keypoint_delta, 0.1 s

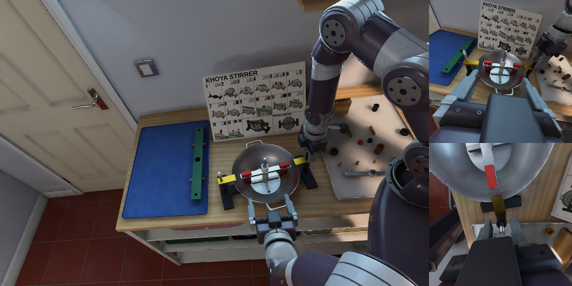R 202 795 488, 0 100 0, -18 0 98, 38. L 34 709 283, -5 40 91, 100 0 5, 94. Base. Camera 937, -14 80 58, 98 18 0

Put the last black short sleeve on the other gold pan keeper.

R503472502500499500501499500 L500500500 B500500500
